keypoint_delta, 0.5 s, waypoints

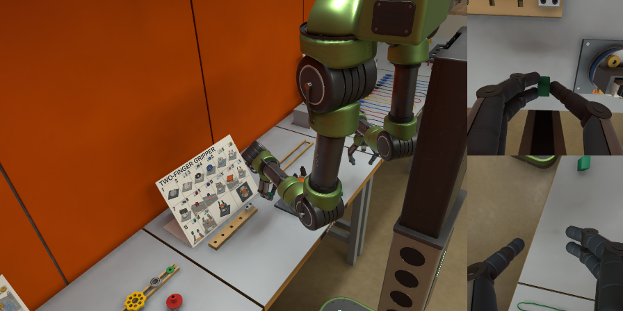R 470 962 1302, 0 100 0, -97 0 25, 54, tips 0 -36 146, 12 35 147, -12 35 147. L 52 918 1077, -1 100 -1, 68 1 73, 10, tips 0 13 145, 12 -15 146, -12 -14 147. Base. Camera 1883, -6 56 83, 99 10 0

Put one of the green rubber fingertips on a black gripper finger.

R500500500505501499496500502t500499500i500500500m500500500 L598444591494501494510501507t500492497i500506498m500507497 B500500500
